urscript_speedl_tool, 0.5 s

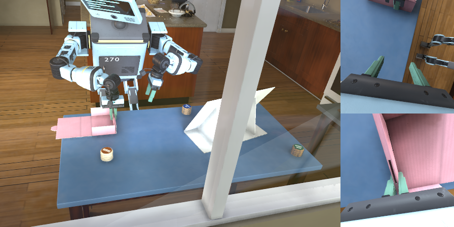R -237 860 1296, 1 100 0, -97 1 -25, 8. L -55 762 1383, -26 96 -7, -25 0 97, 70. Base. Camera 882, 4 53 85, 100 -8 0

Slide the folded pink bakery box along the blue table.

speedl(in_tool([0.000, 0.000, 0.000, 0.00, 0.00, 0.00]), a=5) # right
rq_move(190) # right
speedl(in_tool([0.000, 0.000, 0.000, 0.00, 0.00, 0.00]), a=5) # left
rq_move(93) # left
set_base([0.000, 0.000, 0.000])
